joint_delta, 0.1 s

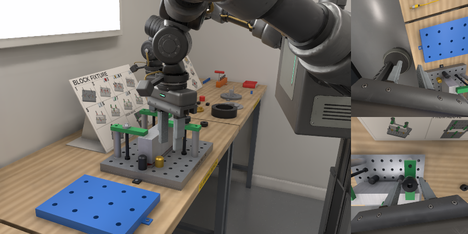R joints 112 25 -126 95 -63 17 -22, 562 -243 170, 1 -1 -100, -1 -100 1, 49. L joints 123 39 -114 132 -72 16 50, 410 260 242, 0 0 -100, 76 -65 0, 39. Torso joints 804. Base. Camera 302 903 514, 14 -94 -32, -99 -16 3

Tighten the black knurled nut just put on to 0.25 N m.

R503501497504505500209500 L501500500500500501500500 T499 B500500500
